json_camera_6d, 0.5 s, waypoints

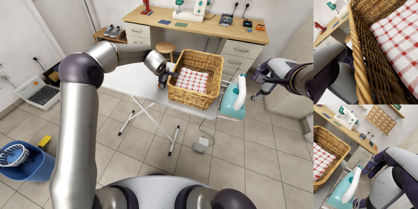R 334 -59 429, 10 37 92, 37 -87 31, 60, tips 16 13 136, 26 89 138, 5 89 138, -15 90 133. L 41 -125 757, -1 60 80, -26 77 -58, 33, tips 17 -19 137, 24 -66 137, 6 -72 138, -13 -64 133. Camera 1436, 0 -61 -79
{"right": {"position": [0.334, -0.059, 0.429], "rotation": [-0.922, -0.311, 0.229, 0.372, -0.874, 0.313], "gripper": 0.060, "thumb": [0.016, 0.013, 0.136], "index": [0.026, 0.089, 0.138], "middle": [0.005, 0.089, 0.138], "ring": [-0.015, 0.090, 0.133]}, "left": {"position": [0.041, -0.125, 0.757], "rotation": [0.965, 0.218, -0.148, -0.263, 0.773, -0.577], "gripper": 0.033, "thumb": [0.017, -0.019, 0.137], "index": [0.024, -0.066, 0.137], "middle": [0.006, -0.072, 0.138], "ring": [-0.013, -0.064, 0.133]}}

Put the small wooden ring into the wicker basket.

{"right": {"position": [0.334, -0.059, 0.429], "rotation": [-0.927, -0.301, 0.226, 0.363, -0.874, 0.324], "gripper": 0.060, "thumb": [0.016, 0.013, 0.137], "index": [0.026, 0.089, 0.138], "middle": [0.005, 0.089, 0.138], "ring": [-0.016, 0.090, 0.133]}, "left": {"position": [0.041, -0.134, 0.746], "rotation": [0.965, 0.218, -0.149, -0.263, 0.773, -0.577], "gripper": 0.018, "thumb": [0.016, -0.029, 0.136], "index": [0.024, -0.062, 0.136], "middle": [0.005, -0.065, 0.136], "ring": [-0.013, -0.065, 0.133]}}
